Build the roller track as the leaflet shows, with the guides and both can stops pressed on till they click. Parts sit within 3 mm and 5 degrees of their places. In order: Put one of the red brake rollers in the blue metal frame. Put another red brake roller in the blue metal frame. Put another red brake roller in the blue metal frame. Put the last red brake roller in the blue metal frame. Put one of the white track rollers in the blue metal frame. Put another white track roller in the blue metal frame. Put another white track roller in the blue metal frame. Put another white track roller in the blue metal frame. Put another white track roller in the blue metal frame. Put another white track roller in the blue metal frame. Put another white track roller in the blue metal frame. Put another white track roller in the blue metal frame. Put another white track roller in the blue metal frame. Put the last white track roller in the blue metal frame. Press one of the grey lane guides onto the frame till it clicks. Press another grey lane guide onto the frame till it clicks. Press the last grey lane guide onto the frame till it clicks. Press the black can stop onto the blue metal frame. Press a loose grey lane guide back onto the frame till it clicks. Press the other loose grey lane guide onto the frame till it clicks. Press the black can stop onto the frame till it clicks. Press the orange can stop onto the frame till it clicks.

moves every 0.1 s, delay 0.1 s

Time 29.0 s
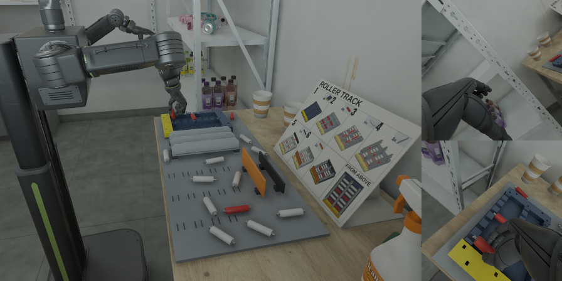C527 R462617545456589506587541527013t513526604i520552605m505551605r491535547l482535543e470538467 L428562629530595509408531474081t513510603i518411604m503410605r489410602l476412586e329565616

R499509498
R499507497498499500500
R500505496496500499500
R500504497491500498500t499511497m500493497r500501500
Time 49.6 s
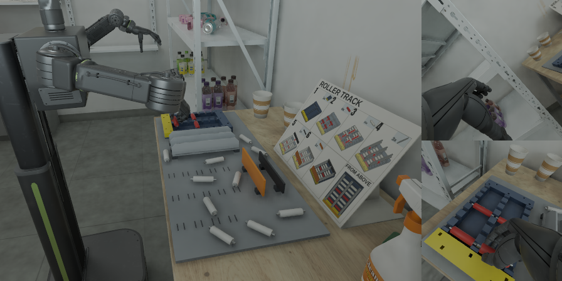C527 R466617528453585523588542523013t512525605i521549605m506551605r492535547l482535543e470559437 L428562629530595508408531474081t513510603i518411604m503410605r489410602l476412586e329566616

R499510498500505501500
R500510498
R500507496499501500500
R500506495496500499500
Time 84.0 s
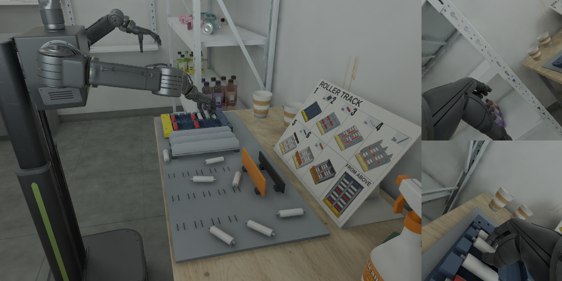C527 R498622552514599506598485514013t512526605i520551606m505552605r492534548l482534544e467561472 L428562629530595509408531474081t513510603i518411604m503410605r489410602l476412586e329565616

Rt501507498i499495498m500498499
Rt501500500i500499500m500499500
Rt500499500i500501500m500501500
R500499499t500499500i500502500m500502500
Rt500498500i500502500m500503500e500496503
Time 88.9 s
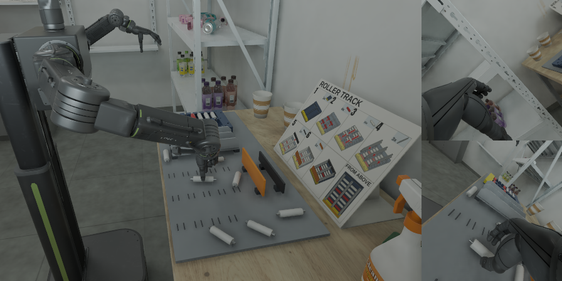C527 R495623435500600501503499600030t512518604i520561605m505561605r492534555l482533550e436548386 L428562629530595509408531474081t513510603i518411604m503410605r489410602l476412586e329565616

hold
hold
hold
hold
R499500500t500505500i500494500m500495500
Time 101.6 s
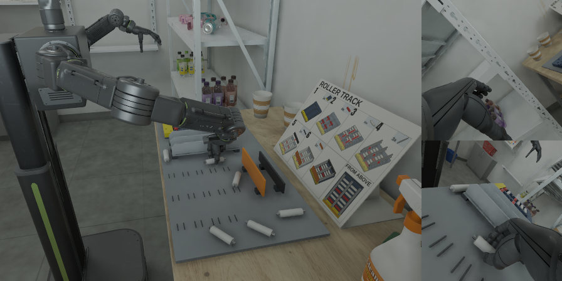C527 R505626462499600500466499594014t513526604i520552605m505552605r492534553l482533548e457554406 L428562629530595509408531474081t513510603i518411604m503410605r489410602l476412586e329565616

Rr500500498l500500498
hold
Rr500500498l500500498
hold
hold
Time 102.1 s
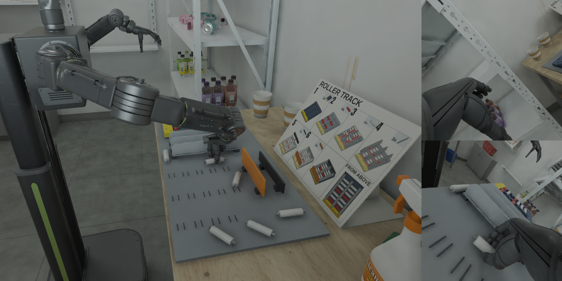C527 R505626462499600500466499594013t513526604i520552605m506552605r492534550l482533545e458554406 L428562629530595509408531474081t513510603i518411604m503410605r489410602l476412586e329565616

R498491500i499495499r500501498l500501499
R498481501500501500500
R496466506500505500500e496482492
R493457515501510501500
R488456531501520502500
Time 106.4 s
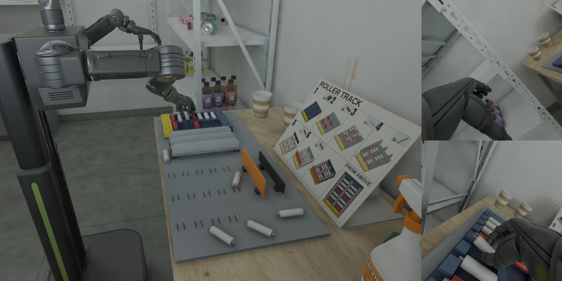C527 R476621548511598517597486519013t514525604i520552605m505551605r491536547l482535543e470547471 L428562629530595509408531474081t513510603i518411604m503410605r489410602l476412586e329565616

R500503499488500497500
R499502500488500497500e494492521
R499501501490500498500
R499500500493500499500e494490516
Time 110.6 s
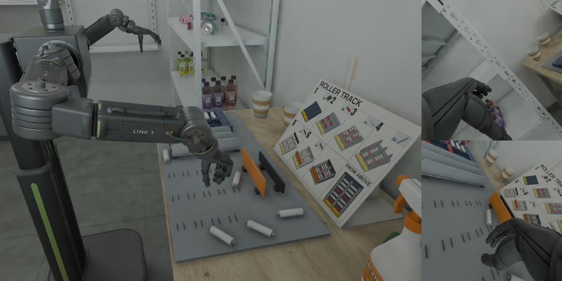C527 R503610400490599492571513569020t513523605i520555605m506556605r491534555l482532550e423547379 L428562629530595509408531474081t513510603i518411604m503410605r489410602l476412586e329565616

R512513431497494502500
R508515450497496501500
R505516469
R502512486
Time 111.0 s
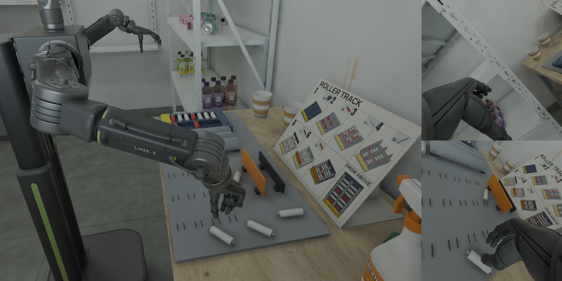C527 R507614380488599489567516573020t513523605i520555605m506556605r491534555l482532550e429547382 L428562629530595509408531474081t513510603i518411604m503410605r489410602l476412586e329565616

hold
hold
hold
R499500500
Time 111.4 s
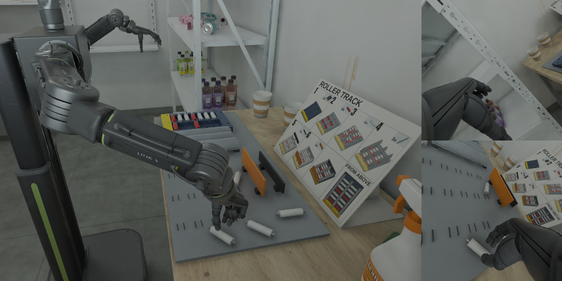C527 R507617376488599488566517573020t513523605i520555605m506556605r491534555l482532550e432547383 L428562629530595509408531474081t513510603i518411604m503410605r489410602l476412586e329565616

hold
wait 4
R499499502
hold
hold
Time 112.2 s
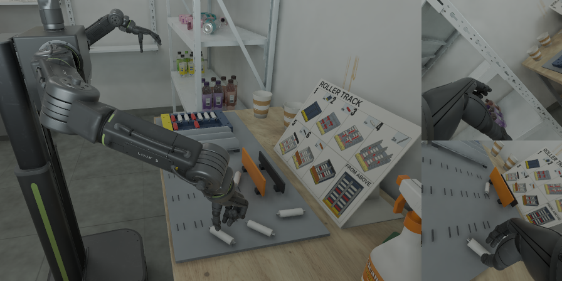C527 R507618377488599487566517573020t513523605i520555605m506556605r491534555l482532550e432547383 L428562629530595509408531474081t513510603i518411604m503410605r489410602l476412586e329565616

hold
hold
R498506501t500495500i500505500m500505500
R498513502
R498519502i500504500
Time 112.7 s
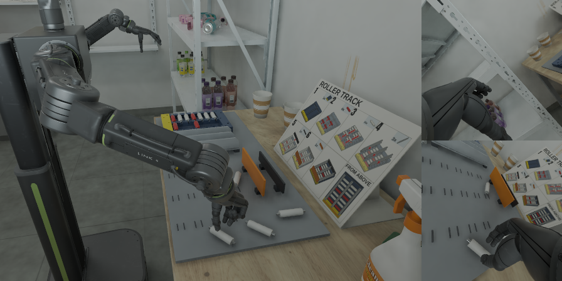C527 R507618377488599487566517573025t513521605i520558605m506558605r491534555l482532550e432547383 L428562629530595509408531474081t513510603i518411604m503410605r489410602l476412586e329565616

R498520502
R498517501t500499500
R498512500
hold
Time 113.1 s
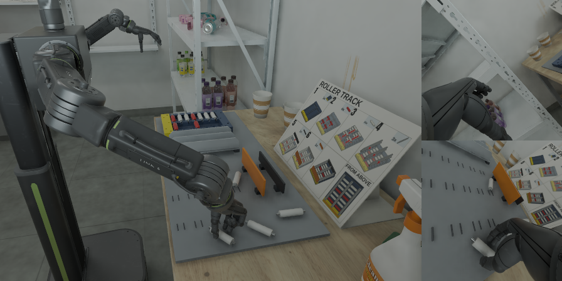C527 R507625378488599487566517573030t513518605i520561605m506561605r491534555l482532550e434549384 L428562629530595509408531474081t513510603i518411604m503410605r489410602l476412586e329565616

hold
hold
hold
R500501500t500505500i500495500m500495500
hold
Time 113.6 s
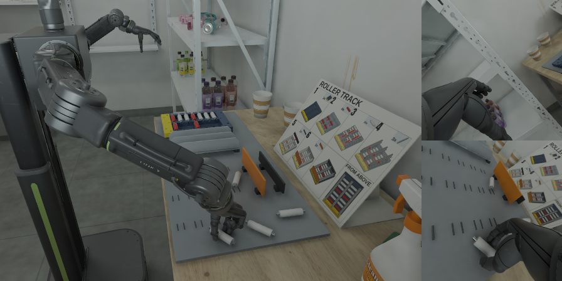C527 R507626378489599488566517573028t513519605i520560606m506560605r491534555l482532550e434549385 L428562629530595509408531474081t513510603i518411604m503410605r489410602l476412586e329565616

R499501500t500505500i500494500m500495500
Rt500505500i500493500m500494500
Ri500494500m500494500
Rt500499500i500493500m500494500
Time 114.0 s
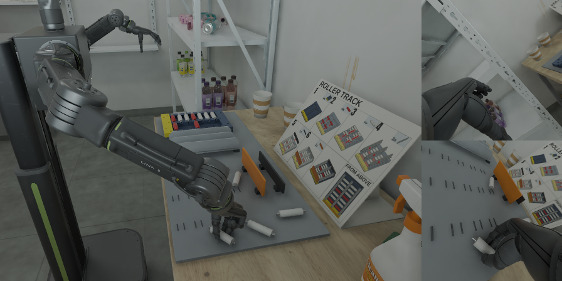C527 R507626378489599488566517573017t513524605i520554606m506553606r491534555l482532550e434550385 L428562629530595509408531474081t513510603i518411604m503410605r489410602l476412586e329565616

Ri500493500m500499500
Rt500503499i500497499m500498499
Rt500510498i499498498m499497498r500500499
Rt501515497i499497498m499495498r500500498l500500498
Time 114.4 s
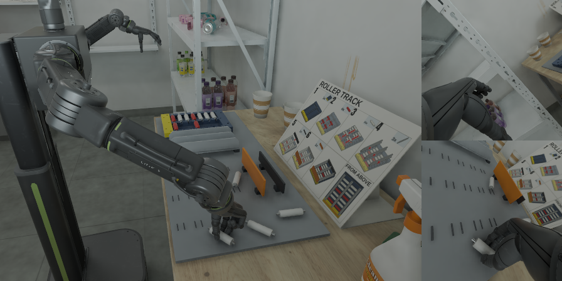C527 R507626378488599487566517573015t513523605i520550606m506551606r491534555l482532550e434550385 L428562629530595509408531474081t513510603i518411604m503410605r489410602l476412586e329565616

R499495500t501515496i499495498m499494498l501500498
R500486503i499494498r500500498l501500498
R500478516502502499500m500493497r500500498l501501498
R499474535504505498500t501512496r500500498
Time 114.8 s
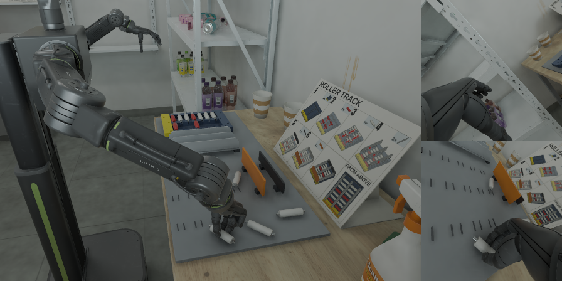C527 R507624378488599487566517573013t513525605i520551605m505551606r492534553l483532547e434549384 L428562629530595509408531474081t513510603i518411604m503410605r489410602l476412586e329565616

R498474557507508496500
R498477573509510495500r500500498l500500498
R498480584510511494500
R499483589511512494500
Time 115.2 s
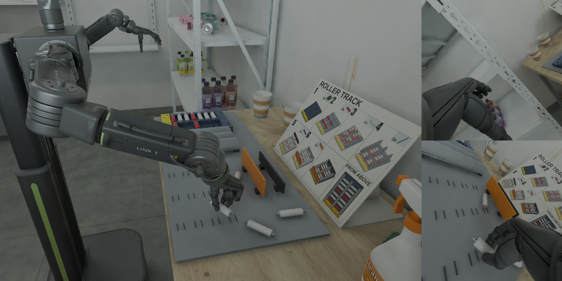C527 R507617396492600495573510568013t513525604i520551605m505551606r492534551l483533545e427547381 L428562629530595509408531474081t513510603i518411604m503410605r489410602l476412586e329565616

R498485592511513493500r500501498l500501499
R498486593511513493500
R498488593511512492500
R498489593511512492500r500501498l500501499
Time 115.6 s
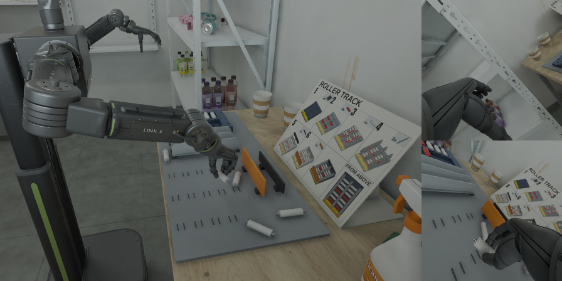C527 R508612429500600507583496555013t513525604i520551605m505551606r492535549l482534544e426547380 L428562629530595509408531474081t513510603i518411604m503410605r489410602l476412586e329565616

R498492594510512492500e534498517
R498493595510512492500e542498524
R498493595510512491500e547501532
R498494595509512490500
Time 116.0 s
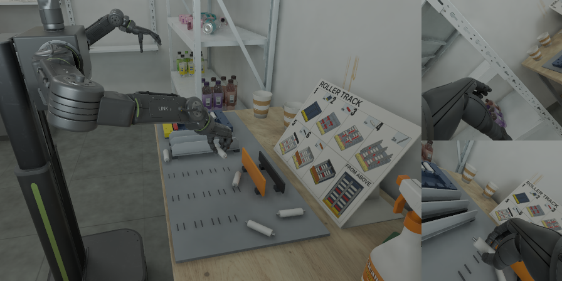C527 R508610455509599514588486544013t513525604i520551605m505551605r492536547l482535543e435547385 L428562629530595509408531474081t513510603i518411604m503410605r489410602l476412586e329565616

R498494595509512490500
R498494594509512490500
R498495594509512490500
R498497594508512490500e549524578
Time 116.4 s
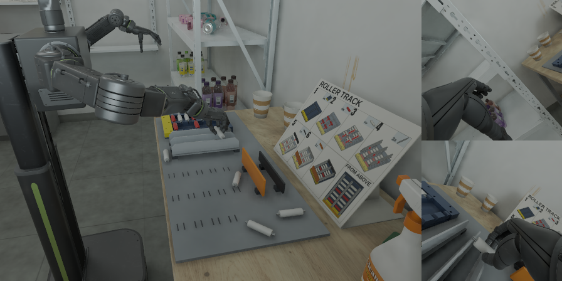C527 R509608486521596520591474531013t513525604i520551605m505551605r492536547l482535543e452550399 L428562629530595509408531474081t513510603i518411604m503410605r489410602l476412586e330566617

R498499594507512490500e543524586
R498501594506511491500e535523594
R498506587505510492500e523526589
R498512575504508494500e513524581
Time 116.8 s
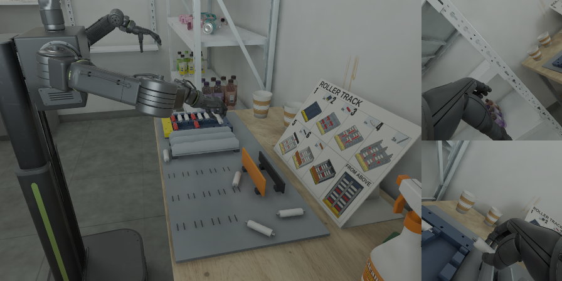C527 R509608516533591524591463517013t513525604i520551605m505551605r492536547l482535543e467557424 L428562629530595509408531474081t513510603i518411604m503410605r489410602l476412586e329566616

R498519554
R498524531
R498523512
R499515502500501499500
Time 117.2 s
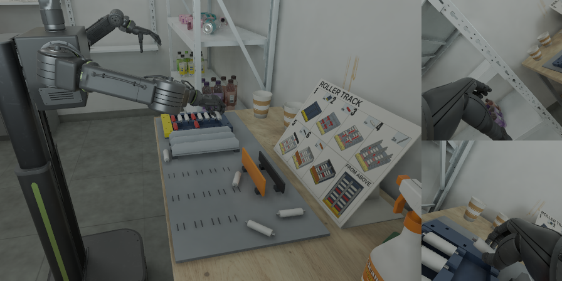C527 R509614534538589524590458511013t513525604i520551605m505551605r492536547l482535543e470564445 L428562629530595508408531474081t513510603i518411604m503410605r489410602l476412586e329566616

hold
hold
hold
hold
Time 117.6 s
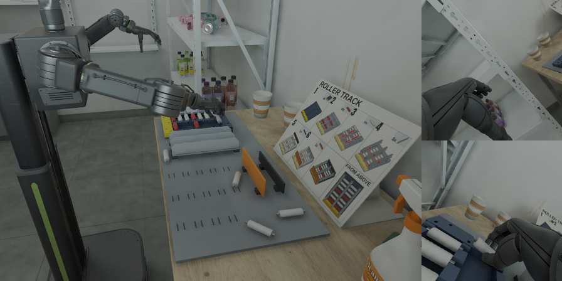C527 R509617534539589524590458511013t513525604i520551605m505551605r492536547l482535543e469567447 L428562629530595509408531474081t513510603i518411604m503410605r489410602l476412586e329566616

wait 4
R500500498
R500500497
hold
hold
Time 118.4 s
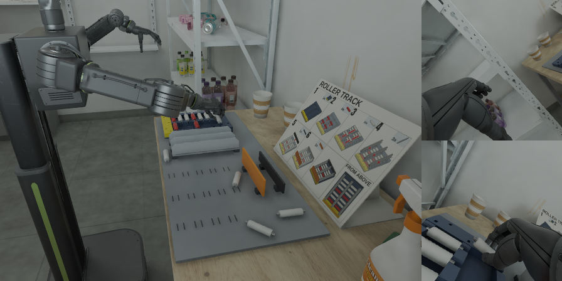C527 R510617534539589524590458511013t513525604i520551605m505551605r492536547l482535543e469567447 L428562629530595508408531474081t513510603i518411604m503410605r489410602l476412586e329566616

hold
R499499499
hold
R499501500
R499504500499499500500
R499507500
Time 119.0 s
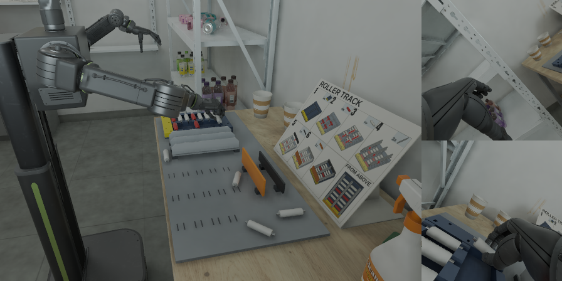C527 R510617534539589524590458511013t513525604i520551605m505551605r492536547l482535543e469567447 L428562629530595508408531474081t513510603i518411604m503410605r489410602l476412586e329566616

R499508499
R500507498499500499500
R500505496497500499500
R500504496494500498500
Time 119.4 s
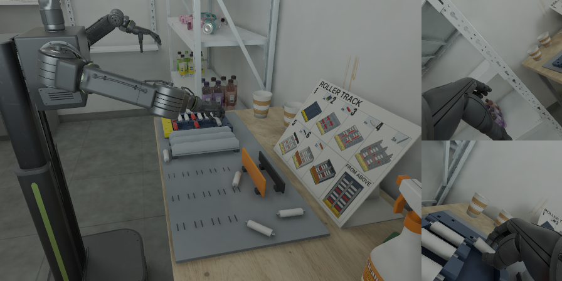C527 R509620534539589523590458512013t513525604i520551605m505551605r492536547l482535543e469568448 L428562629530595508408531474081t513510603i518411604m503410605r489410602l476412586e329566616

R500503498490500497500e502494512
R500503500488500497500
R499502502488500498500
R499501501491500499500
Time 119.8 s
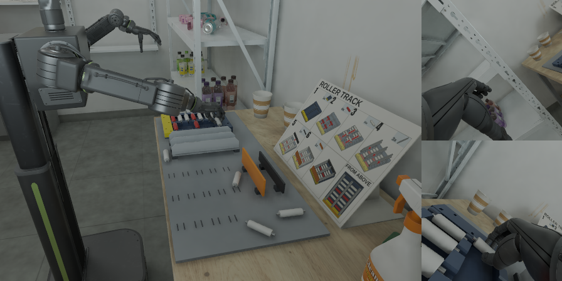C527 R510621533541590512589457517013t513525604i520551605m505551605r492536547l482535543e469567452 L428562629530595508408531474081t513510603i518411604m503410605r489410602l476412586e329566616

R499499500495500499500
R499499499
hold
hold
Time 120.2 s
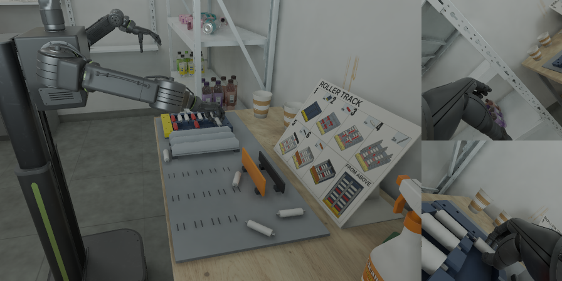C527 R510621534542590508588457519013t513525604i520551605m505551605r492536547l482535543e469567453 L428562629530595509408531474081t513510603i518411604m503410605r489410602l476412586e329566616

R499499499t500509498i499496499m500495498
Rt500503499i500499499m500498499
Rt500499500i500501500m500501500
Rt500499500i500501500
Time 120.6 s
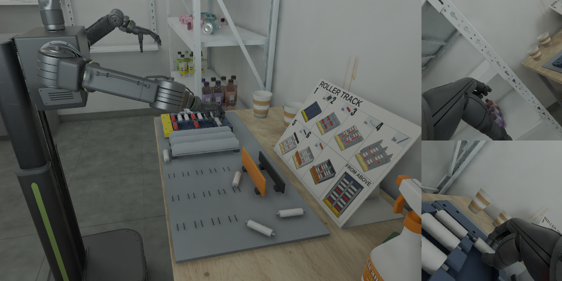C527 R510621534542590508588457519014t513524604i520551605m505551605r492536547l482535543e469567453 L428562629530595508408531474081t513510603i518411604m503410605r489410602l476412586e329566616

Rt500499500i500502500m500502500
Rt500498500i500503500m500503500
Rt500495500i500507500m500507500r500499501l500500501
R500497499t500492500i500509500m500509500r500498503l500499503
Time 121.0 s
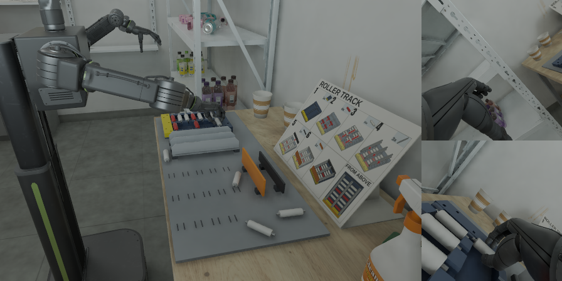C527 R510621534542590508588457519019t513522605i520554605m505554606r492536547l482535543e469566453 L428562629530595508408531474081t513510603i518411604m503410605r489410602l476412586e329566616

R500490498r500499505
R501480495t500497500r500499504l500499504
R505471482500503501500
R512465466500505503500r500500502l500500502e504478470
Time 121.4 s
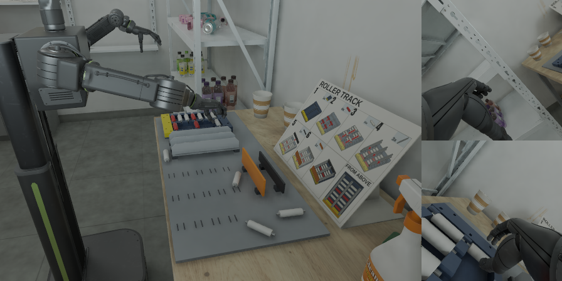C527 R510618533542590508588457519034t513516605i520562605m505562606r492534552l482534547e470565453 L428562629530595508408531474081t513510603i518411604m503410605r489410602l476412586e329566616

R519466447500508504500r500500502l500500501e503473458
R523471432500510506500l500500501
R523478422499512507500r500500502l501499502
R521483417499512507500e488482440
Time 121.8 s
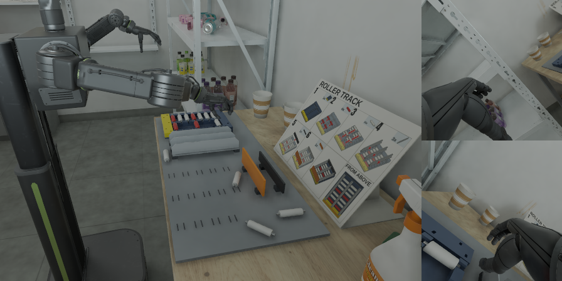C527 R516608516538592504592462511034t513516605i520562605m505562606r492534554l482533549e471558440 L428562629530595508408531474081t513510603i518411604m503410605r489410602l476412586e329566616

R518488414500513507500e483485440
R515492412500513507500e478488440
R512496411500513507500e474490442
R509499411500513507500e470492444
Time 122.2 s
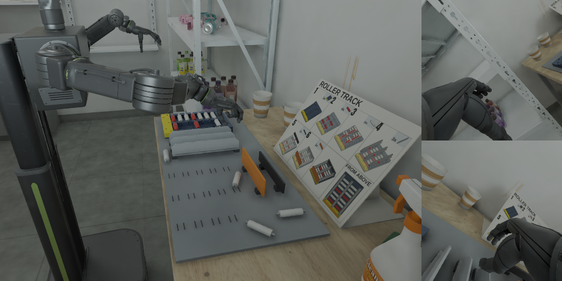C527 R522604485530595499595470497034t513516605i520562605m505562606r492534555l482533550e463552416 L428562629530595508408531474081t513510603i518411604m503410605r489410602l476412586e329566616

R505503410501512507500e466494447
R501506410501512507500e464494451
R498510411501511506500
R495514414501511506500
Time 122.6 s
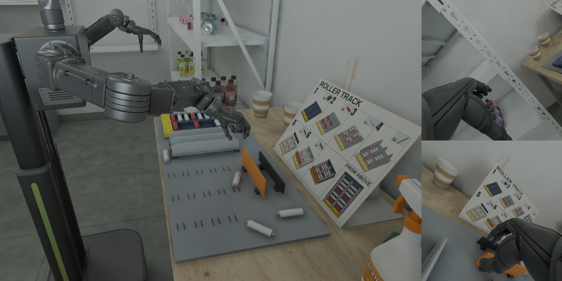C527 R523605460523597497596477485034t513516605i520562605m505562606r492534555l482533550e455551402 L428562629530595508408531474081t513510603i518411604m503410605r489410602l476412586e329565616

R493521424501509505500
R492525437500507503500
R494526458500504502500
R496523476
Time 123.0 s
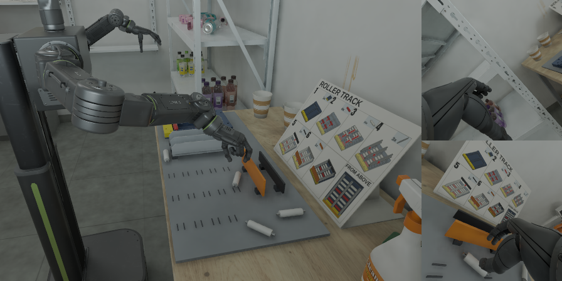C527 R521613435518598496595482475034t513516605i520562605m505562606r492534555l482533550e441551389 L428562629530595509408531474081t513510603i518411604m503410605r489410602l476412586e329566616

R498516490
hold
hold
hold
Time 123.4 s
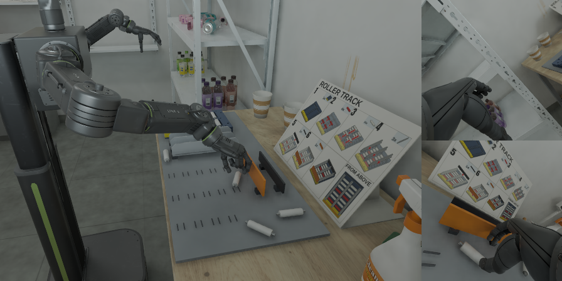C527 R520617432517598496595482475034t513516605i520562605m505562606r492534555l482533550e440552389 L428562629530595509408531474081t513510603i518411604m503410605r489410602l476412586e329565616

hold
hold
hold
R499499501
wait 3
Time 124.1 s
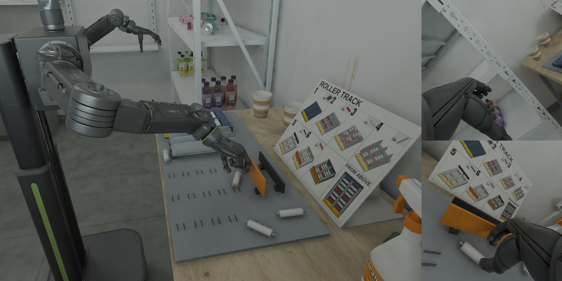C527 R520617433517598496595482475034t513516605i520562605m505562606r492534555l482533550e441552389 L428562629530595509408531474081t513510603i518411604m503410605r489410602l476412586e329565616

R499506500t500501500m500499500
R499513501t500506499i500498500m500497499l500500499
R499520501500501500500t500502500m500499500l500501500
R500521501i500499500l500501500
R500518501l500500501
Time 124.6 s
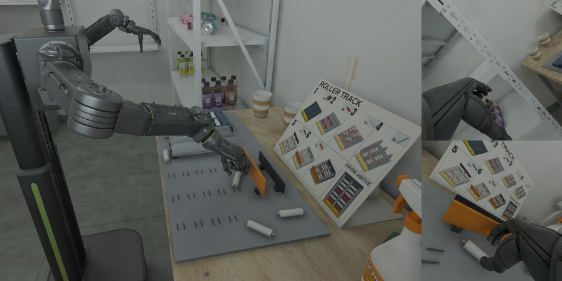C527 R520621433517598495595482474029t513519604i520561605m505561605r492534555l482533550e442554390 L428562629530595509408531474081t513510603i518411604m503410605r489410602l476412586e329565616

R499513500l500499500
hold
hold
hold
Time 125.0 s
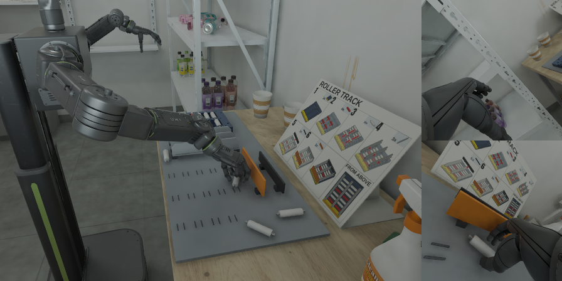C527 R520626433517598495595482474030t512518605i520561605m505561606r492534555l482533550e443555391 L428562629530595509408531474081t513510603i518411604m503410605r489410602l476412586e329566616

hold
R499501500t500505500i500495500m500494500
hold
Rt500505500i500495500m500494500
R500501499t500505500i500495500m500494500
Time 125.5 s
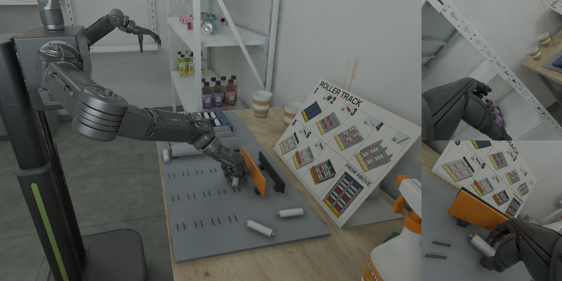C527 R520626433517598495595482474024t512520605i520557605m505556606r492534555l482532550e443555391 L428562629530595509408531474081t513510603i518411604m503410605r489410602l476412586e329565616

Rt500505500i500495500m500494500
Rt500506500i500495500m500499500
Ri500495500
Rt501502499i500495500m500501499
